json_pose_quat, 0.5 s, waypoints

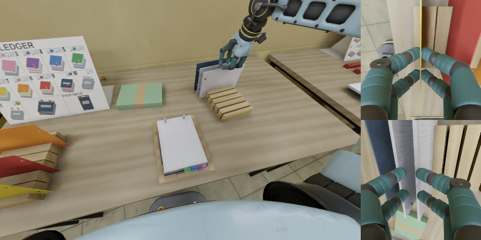R 573 -297 170, 31 5 -95, -94 -15 -31, 12, tips 18 -27 131, 19 1 127, -19 2 127, -19 -27 131. L 232 477 151, 0 0 -100, 100 4 0, 0, tips 18 5 130, 19 -6 130, -19 -6 130, -19 5 130. Base. Camera 124 -12 447, 59 -11 -80, -18 -98 0
{"right": {"position": [0.573, -0.297, 0.170], "rotation": [0.121, -0.751, 0.641, -0.103], "gripper": 0.012, "thumb": [0.018, -0.027, 0.131], "index": [0.019, 0.001, 0.127], "middle": [-0.019, 0.002, 0.127], "ring": [-0.019, -0.027, 0.131]}, "left": {"position": [0.232, 0.477, 0.151], "rotation": [0.001, 0.692, 0.722, 0.000], "gripper": 0.000, "thumb": [0.018, 0.005, 0.130], "index": [0.019, -0.006, 0.130], "middle": [-0.019, -0.006, 0.130], "ring": [-0.019, 0.005, 0.130]}, "base": [0.000, 0.000, 0.000]}

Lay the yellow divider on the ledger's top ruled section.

{"right": {"middle": [-0.019, 0.003, 0.128]}, "left": {"position": [0.233, 0.475, 0.194], "rotation": [-0.002, 0.692, 0.722, -0.002], "thumb": [0.018, -0.016, 0.116], "index": [0.019, 0.027, 0.106], "middle": [-0.019, 0.026, 0.107], "ring": [-0.019, -0.025, 0.107]}}
